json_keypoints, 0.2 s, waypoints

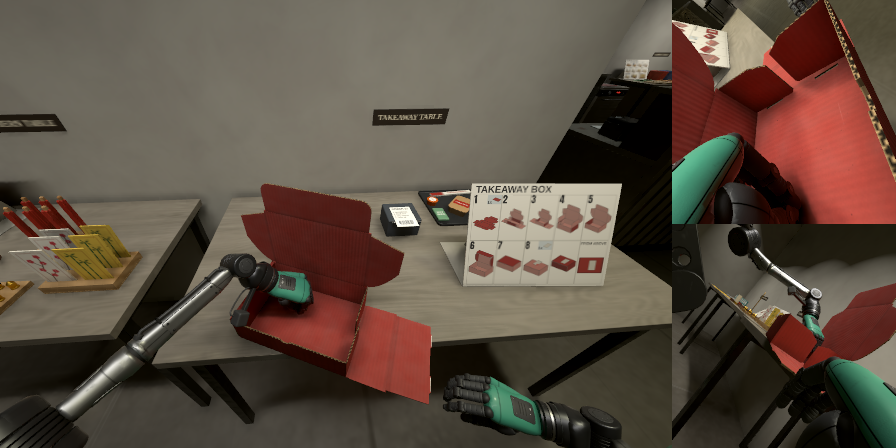R 235 -284 740, 26 59 -76, 30 70 65, 45, tips 15 17 125, 21 77 125, 4 77 125, -12 78 122, -27 80 110. L 469 57 798, 14 -2 -99, 4 100 -1, 0, tips 14 -41 124, 21 -49 125, 5 -49 124, -13 -51 122, -27 -53 109. Base. Head -5 35. Camera 115 -8 1368, 78 -7 -63, -9 -100 1
{"right": {"points": [203.9, -355.2, 832.1, 225.1, -307.0, 719.5, 244.9, -261.4, 761.5], "thumb": [14.5, 17.0, 124.5], "index": [21.1, 77.0, 125.4], "middle": [3.9, 77.2, 125.3], "ring": [-12.2, 77.5, 121.7], "little": [-27.2, 79.8, 109.7]}, "left": {"points": [451.9, 59.0, 916.6, 469.6, 66.9, 797.7, 468.9, 46.9, 798.0], "thumb": [13.6, -41.5, 124.1], "index": [20.6, -48.6, 124.8], "middle": [4.6, -48.9, 124.2], "ring": [-12.7, -50.9, 121.5], "little": [-27.2, -52.7, 109.3]}, "base": [0.0, 0.0, 0.000], "head": [-0.086, 0.612]}

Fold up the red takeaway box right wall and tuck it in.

{"right": {"points": [207.6, -351.0, 802.4, 226.9, -306.7, 686.5, 249.6, -254.6, 733.7], "thumb": [14.6, 12.5, 124.5], "index": [21.1, 81.3, 125.3], "middle": [3.9, 81.6, 125.2], "ring": [-12.2, 81.9, 121.6], "little": [-27.2, 83.9, 109.5]}, "left": {"points": [452.6, 61.5, 905.1, 469.9, 70.8, 786.3, 469.1, 50.8, 786.3], "thumb": [16.3, -55.4, 119.1], "index": [20.0, -43.0, 122.5], "middle": [3.9, -47.2, 123.4], "ring": [-12.7, -51.2, 121.5], "little": [-27.1, -52.7, 109.3]}}
